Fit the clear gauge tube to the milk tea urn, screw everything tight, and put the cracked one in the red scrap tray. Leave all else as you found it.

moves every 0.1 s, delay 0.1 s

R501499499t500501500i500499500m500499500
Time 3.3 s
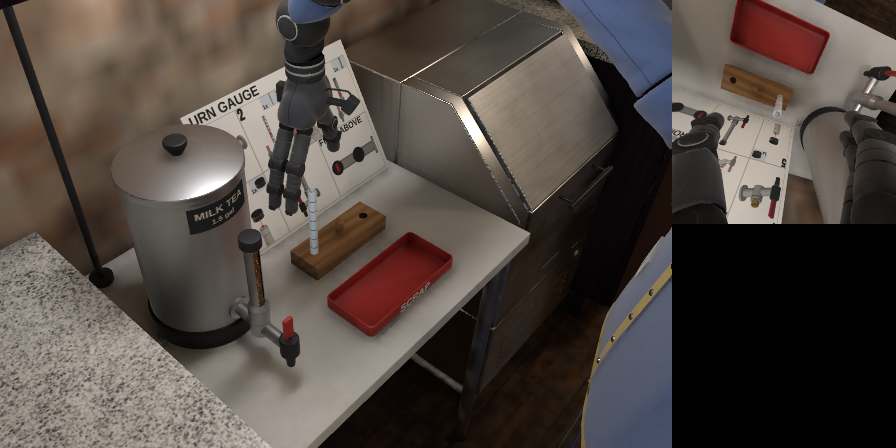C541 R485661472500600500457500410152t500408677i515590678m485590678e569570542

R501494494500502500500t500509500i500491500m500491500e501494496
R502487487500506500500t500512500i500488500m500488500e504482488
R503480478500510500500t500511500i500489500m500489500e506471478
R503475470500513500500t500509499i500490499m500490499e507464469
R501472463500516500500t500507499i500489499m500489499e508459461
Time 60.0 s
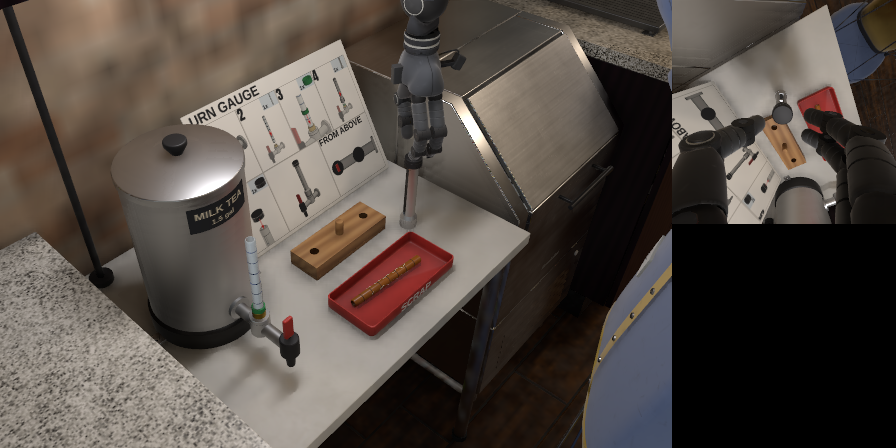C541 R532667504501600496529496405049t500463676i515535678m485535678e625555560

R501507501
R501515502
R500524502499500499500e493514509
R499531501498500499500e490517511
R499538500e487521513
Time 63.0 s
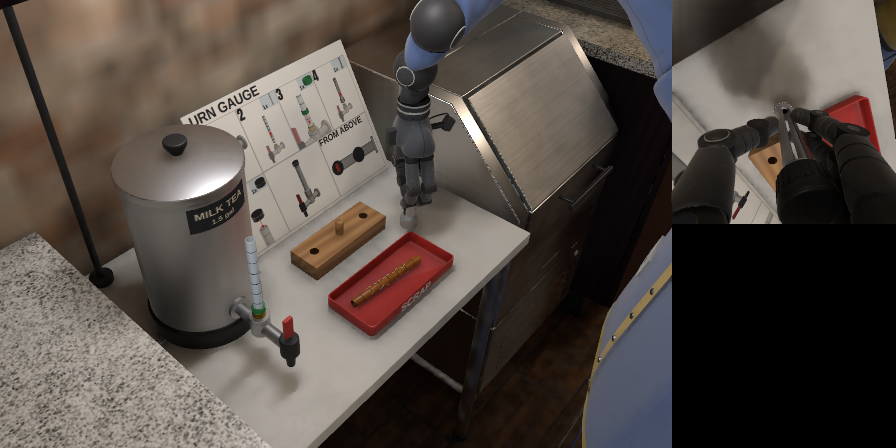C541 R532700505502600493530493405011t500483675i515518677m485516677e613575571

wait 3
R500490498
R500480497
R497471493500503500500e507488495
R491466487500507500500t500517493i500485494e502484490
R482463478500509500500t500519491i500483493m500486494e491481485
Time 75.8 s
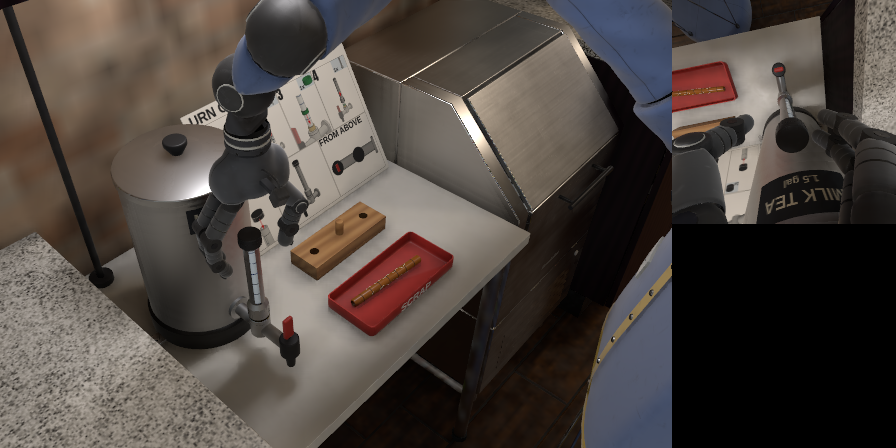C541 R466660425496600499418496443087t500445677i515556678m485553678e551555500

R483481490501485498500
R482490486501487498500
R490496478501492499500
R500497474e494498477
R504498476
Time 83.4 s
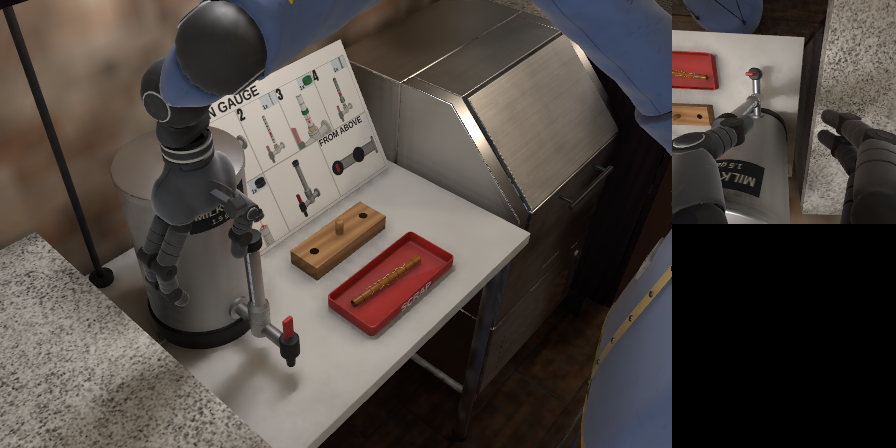C541 R453653408500600500431500428087t500449676i515558678m485558678e545553474

R498499508t500481499e498502501
R498499509t500480499
R499499510t500479498
R500499510t500477498
R501499510t500476498
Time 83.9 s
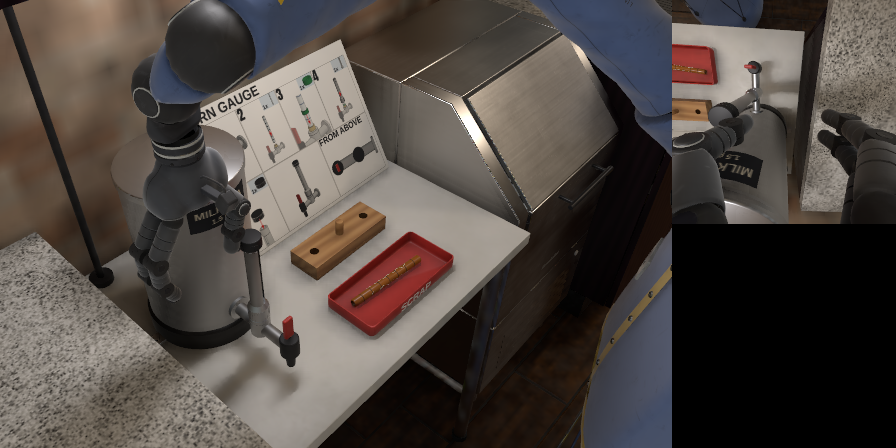C541 R451653411500600500432500427088t500447677i515558678m485558678e545553473

R502499510t500475497
R503499499t500474497
R504499497t500472497
Rt500474497
Rt500475497
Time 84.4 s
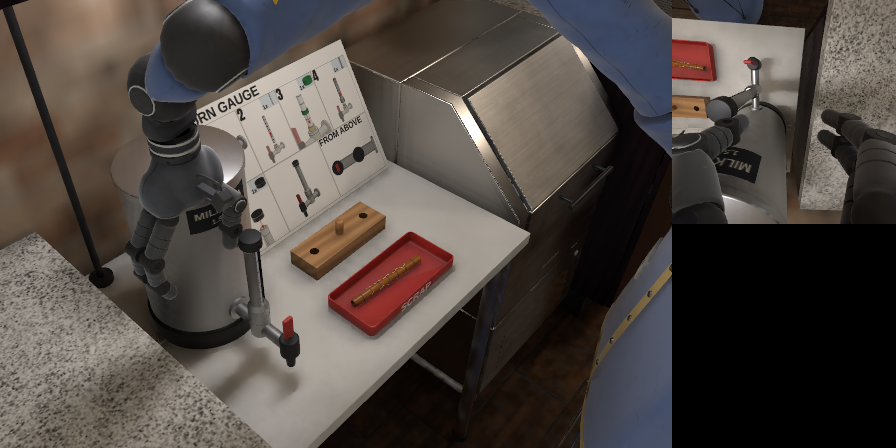C541 R449653411499600500433499426093t500443676i515558678m485558678e545553473

hold
Rt500475496
R505499501t500498500i500491500m500491500
R501498500t500506500i500487500m500488500
R499493500500501499500t500508500i500487500m500488500
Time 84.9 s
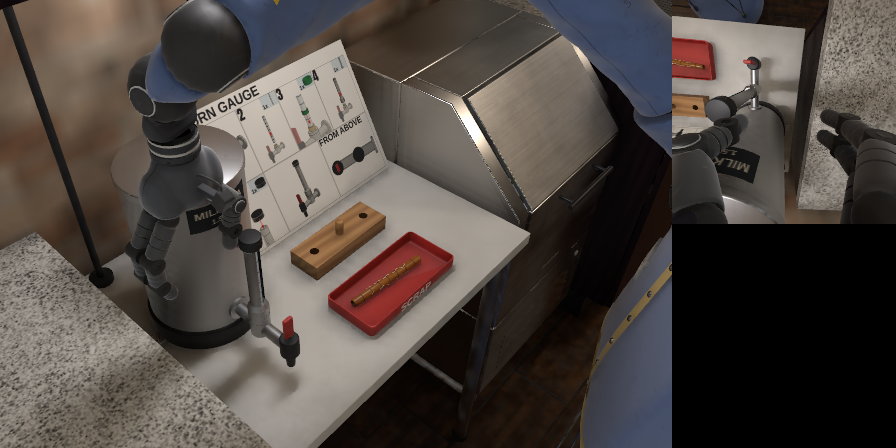C541 R449653411499600500433499426090t500442677i515555678m485555678e545553473

R497484499500497500500t500509500i500488500m500488500
R501482502501492500500t500511500i500488500m500488500
R511488509501487500500t500511500i500489500m500489500
R519495515500483500500t500512500i500495500m500495500
R523498518500482500500t500501500i500499500m500499500e516488521
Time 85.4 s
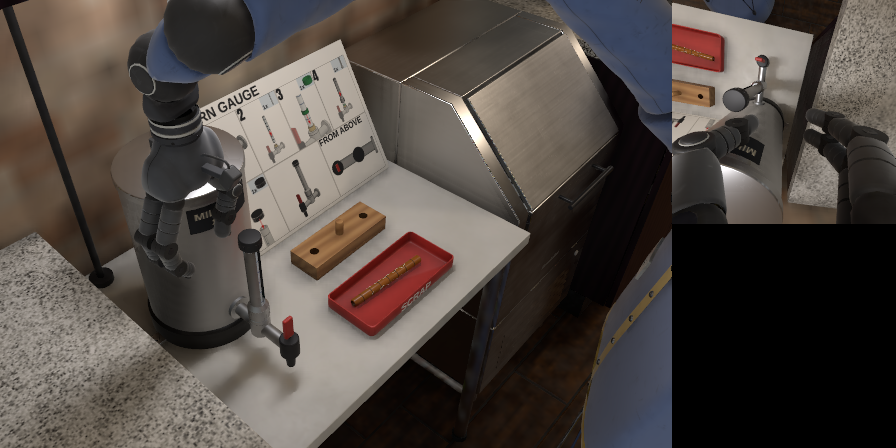C541 R452647413499600500445500417058t500457677i515537678m485537678e548549471

R524499518500482500500t500507499i500494499m500494499e517487520
R525498517500482499500t500503500i500498500m500498500
R522502515500482499500t500507499i500496499m500496499
R518508512500482500500t500513497i500491498m500491498
R512513509500483500500t500500501i500501500m500501500
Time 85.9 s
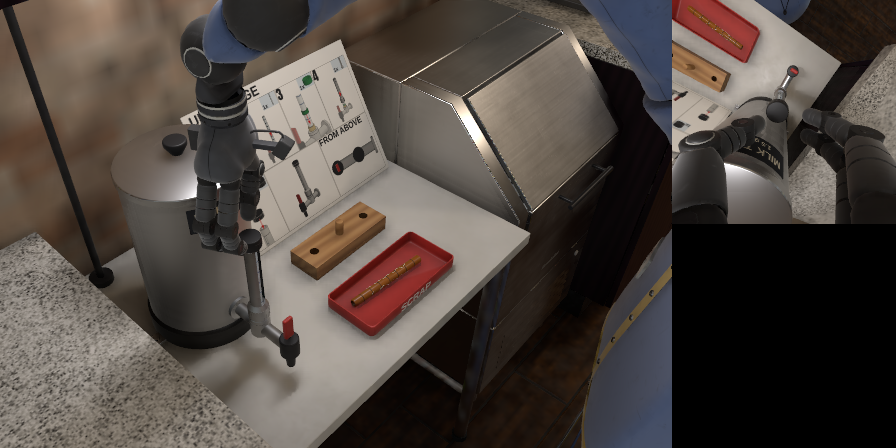C541 R463648423499600500477500403046t500465676i515533677m485533677e557543483

R505515503500486499500t500497501i500503501
R501512500500491499500
R500505498500496500500
hold
hold
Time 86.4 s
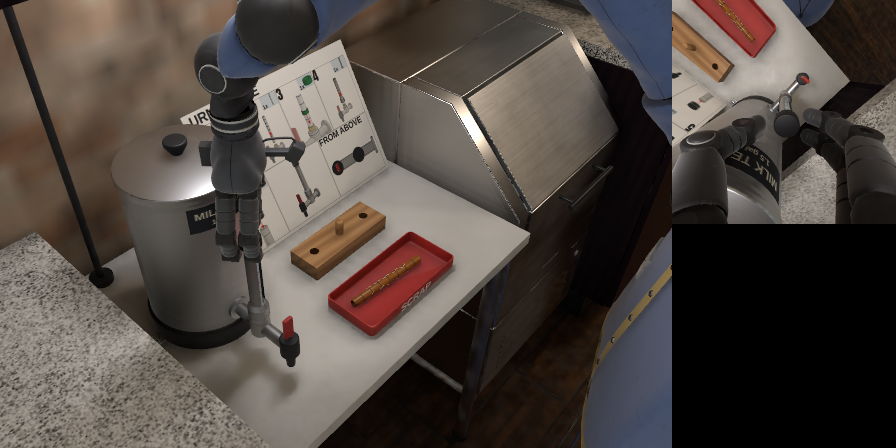C541 R465654425500600500495500400047t500464676i515534678m485534678e558543488

hold
R500500499t500508500i500492500m500492500
Rt500512500i500489500m500489500
Rt500512500i500488500m500489500
Rt500510500i500490500m500489500
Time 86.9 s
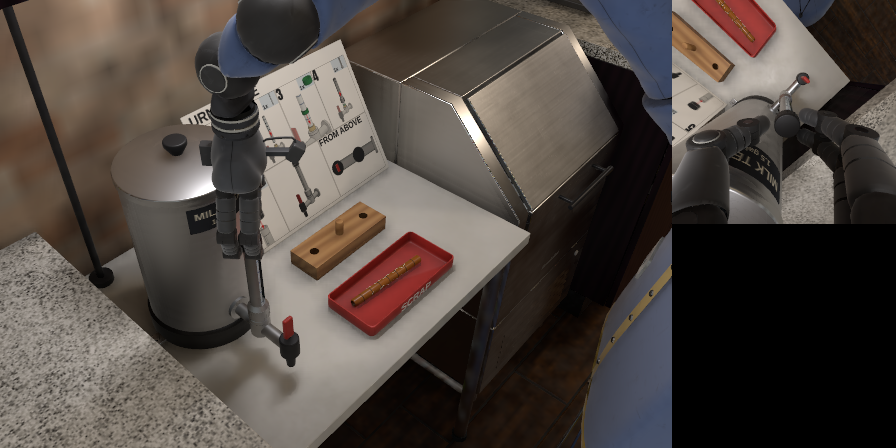C541 R465654425500600500495500400032t500472677i515527678m485527678e558543488

Rt500503498i500497498m500498499
Rt500511495i500491496m500493497
Rt500517492i500486494m500489495
Rt500515494i500487496m500490496
Rt500516494i500485495m500488496
hold
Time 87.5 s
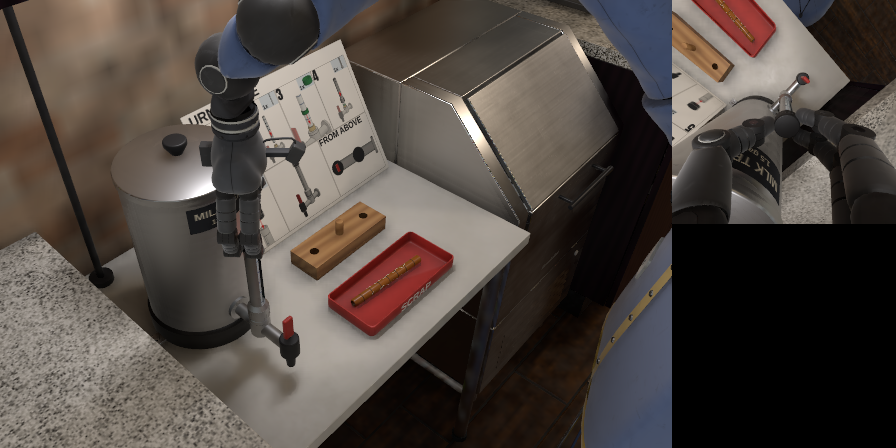C541 R465654425500600500494500400023t500478675i515524677m485522677e558543488

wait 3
R501496499
hold
Rt500517493i500483495m500487496
Rt500520492i500481494m500485495
Rt500522490i500479493m500483494
Rt500524489i500478492m500482493
R501497498501505500500e499500496
R501497498501510500500e498501497
R501496499500511500500
R500497499500511500500
R501497499500512500500
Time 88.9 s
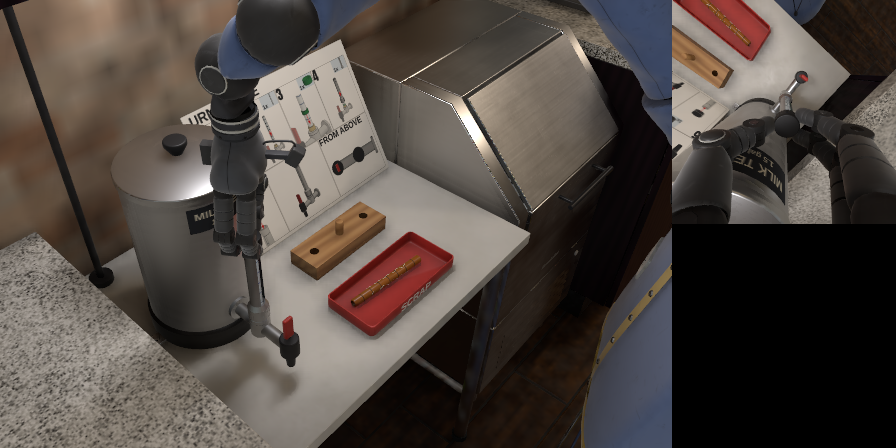C541 R465654425500600500484500401022t500478675i515524678m485522677e558544488

R501496498500512500500
R500497498500509500500
R500497499500506500500
R501496499500505500500
R500496499500505500500
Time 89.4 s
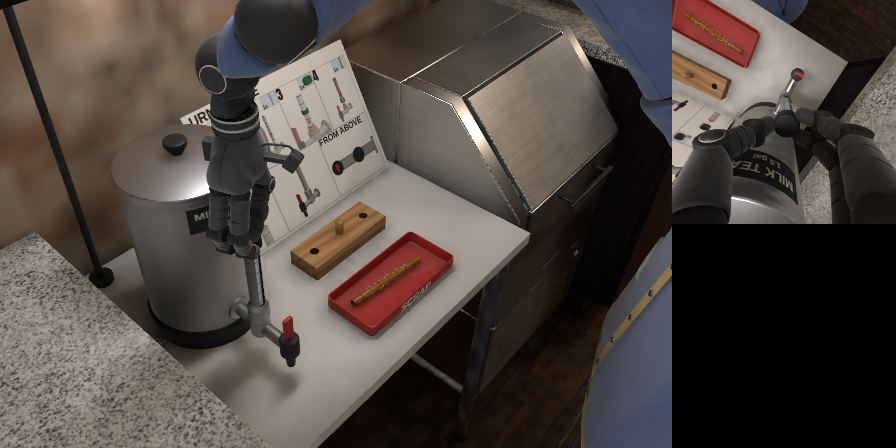C541 R466654425500600500468500405022t500478675i515523678m485522677e557545490

R500496499500505500500
R500496499500505500500
R500496498500505500500
R500496498501505500500
R500497499501504500500
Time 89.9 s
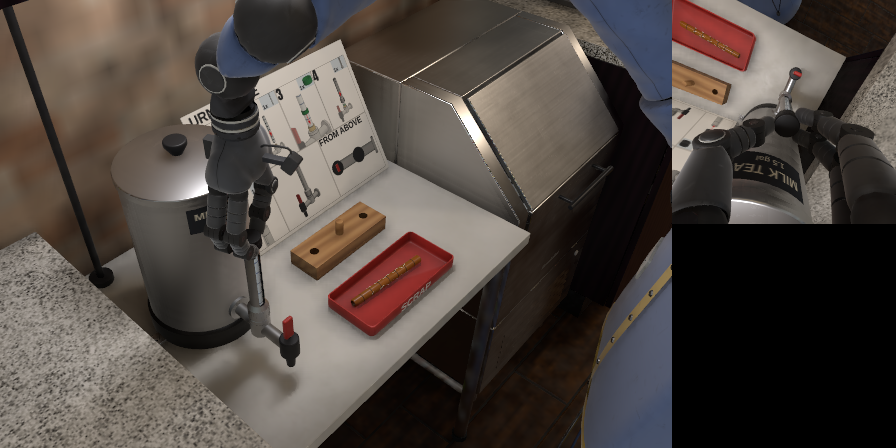C541 R466654425500600500460500408022t500478675i515523678m485522677e556546490

R500497499500504501500
R500496499500505501500
R500497499500505500500
R500497498500505500500
R500497499500505500500
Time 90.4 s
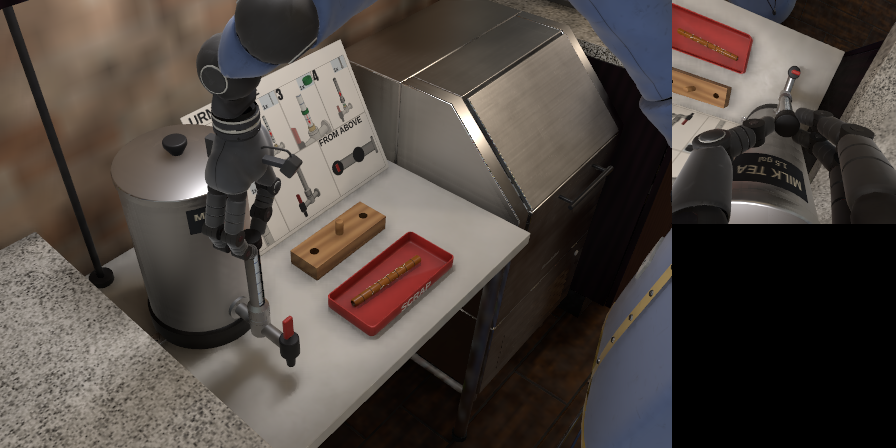C541 R466654425499600500455500411022t500478675i515523678m485522677e556547491

R500497499500505500500e499500498
R499497499500505500500
R499497499500505500500
R499497499500506500500
R500499499500499500500
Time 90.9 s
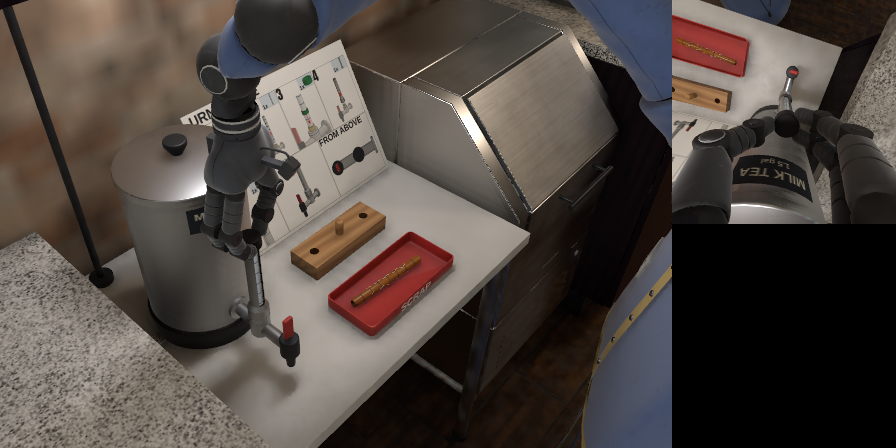C541 R466654425500600500448500414022t500478675i515523678m485522677e555547491

hold
hold
hold
R500499499
R500499499500500500500
hold
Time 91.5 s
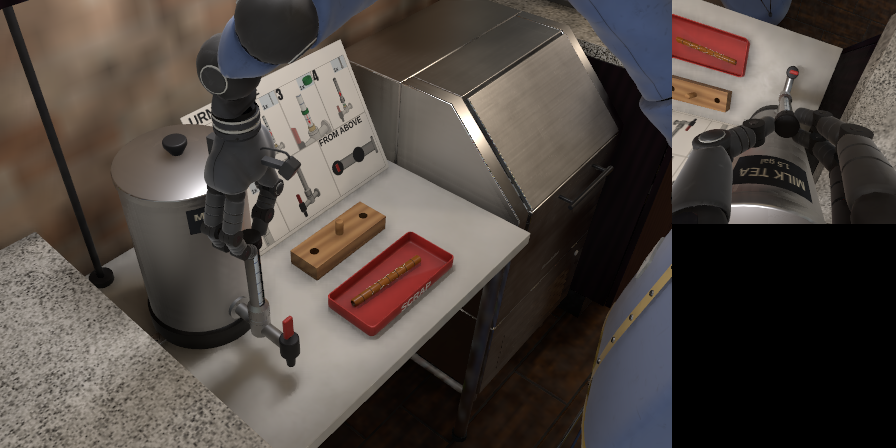C541 R466654425500600500450500414022t500478675i515523678m485522677e555547491

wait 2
R500499499500501500500t500519492i500484494m500485495
R500499499500502500500t500507497i500494498m500494498
Rt500499500i500501500m500501500
Rt500498500i500502500m500502500
R500495499500500500500t500497500i500503500m500503500
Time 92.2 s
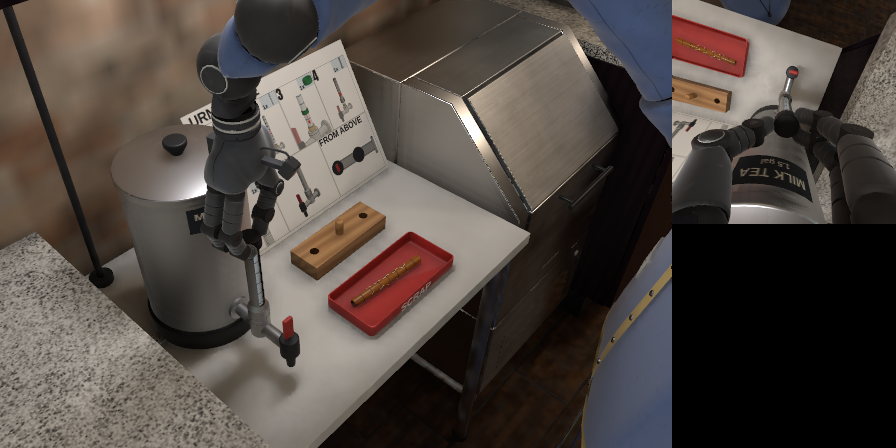C541 R466654425499600500449500414024t500477675i515523678m485523677e555547491

R501489498t500497500i500503500m500504500
R502479497t500487501i500511500m500512501
R503472495t500480501i500521500m500519501
R511471488501503500500t500482501i500518500m500517501
R520473481501506499500t500489500i500511500e511487490
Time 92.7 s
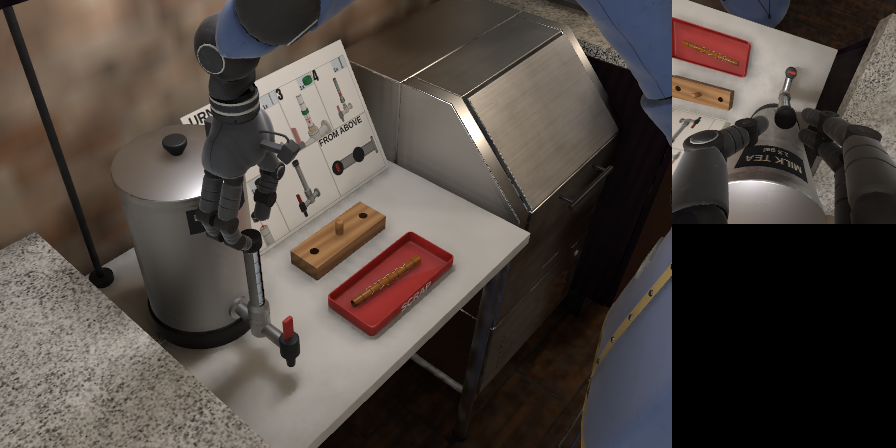C541 R466646424499600500449499414048t500464676i515535678m485534678e558544489

R523479478500506500500i500503500m500505500e510489492
R521486479500505500500t500498500
R517490483500504499500
R512492487500503499500
R507495492
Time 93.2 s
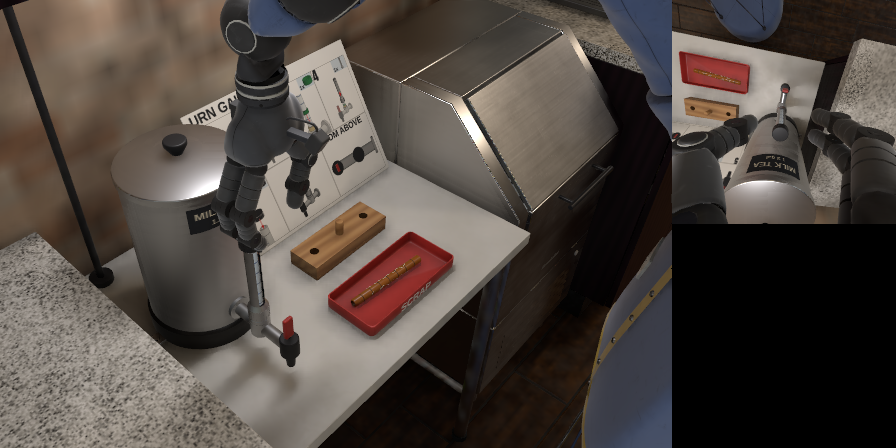C541 R477636415499600500441500419069t500453677i515545678m485545678e564538486

hold
hold
hold
hold
hold
